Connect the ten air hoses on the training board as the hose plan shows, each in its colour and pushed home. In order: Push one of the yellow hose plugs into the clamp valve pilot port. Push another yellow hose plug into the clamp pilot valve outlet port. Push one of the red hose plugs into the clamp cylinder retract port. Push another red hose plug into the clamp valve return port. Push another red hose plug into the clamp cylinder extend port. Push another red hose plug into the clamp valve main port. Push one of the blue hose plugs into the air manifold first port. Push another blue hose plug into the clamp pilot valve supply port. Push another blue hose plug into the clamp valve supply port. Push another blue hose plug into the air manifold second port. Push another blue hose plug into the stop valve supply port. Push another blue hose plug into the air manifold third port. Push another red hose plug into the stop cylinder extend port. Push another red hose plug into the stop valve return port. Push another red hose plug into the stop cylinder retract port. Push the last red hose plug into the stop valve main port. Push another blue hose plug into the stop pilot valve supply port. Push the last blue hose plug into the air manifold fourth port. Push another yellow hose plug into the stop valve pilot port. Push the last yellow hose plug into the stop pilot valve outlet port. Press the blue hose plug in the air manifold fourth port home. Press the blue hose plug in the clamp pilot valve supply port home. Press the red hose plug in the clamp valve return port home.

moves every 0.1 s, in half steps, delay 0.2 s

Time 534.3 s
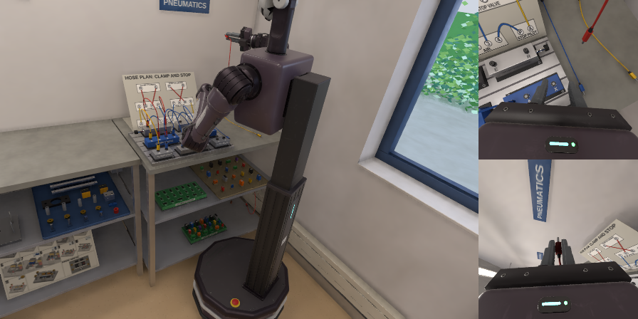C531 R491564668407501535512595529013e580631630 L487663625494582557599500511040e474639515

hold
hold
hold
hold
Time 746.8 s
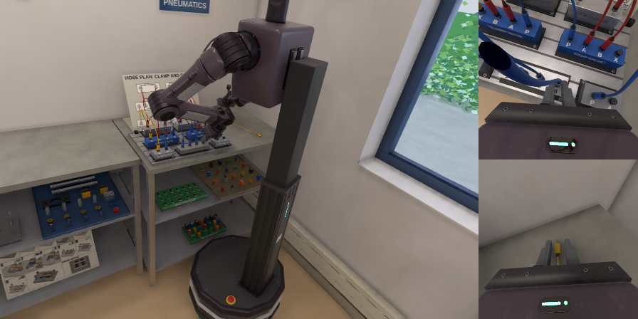C531 R494684725478558579596500527025e567611630 L478678586456581539566499575012e446603501

L499520496
L499500499500500500500
L499500499499500499500
hold
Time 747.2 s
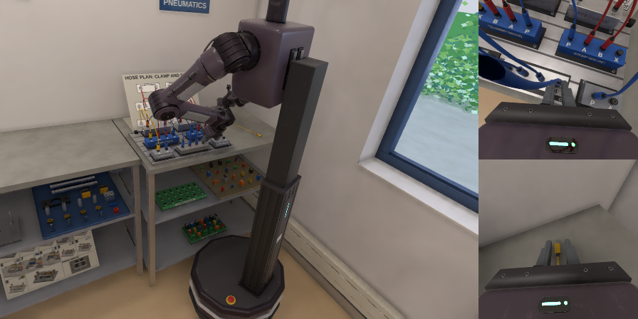C531 R494684725478558579596500527025e566611630 L478678586456581539565499576012e446603502

hold
hold
hold
hold
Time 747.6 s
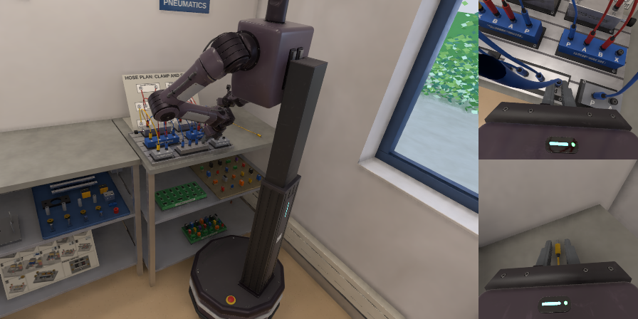C531 R494684725478558579596500527025e567611630 L478678586456581538565499576012e446603501

L497498497
hold
L499496496500500500500
L499494496
L499492496
